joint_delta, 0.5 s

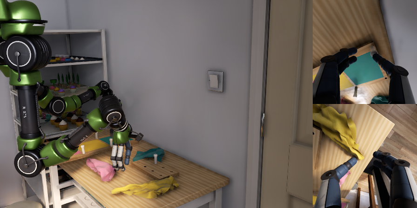R joints 43 -9 138 41 -110 126, 339 -365 924, 0 0 -100, -84 -54 0, 38, tips 0 -28 145, 12 27 146, -12 27 147. L joints 15 33 71 -152 75 -46, 701 333 865, 0 0 -100, 86 -50 0, 37, tips 0 27 146, 12 -26 147, -12 -26 146. Torso joints 599. Base. Camera -204 -1303 1383, 59 78 -21, 80 -60 -3

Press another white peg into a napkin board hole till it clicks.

Rt500500500i500500500m500499500 L506494515501512499499t500500500i500500500m500500500 B500500500
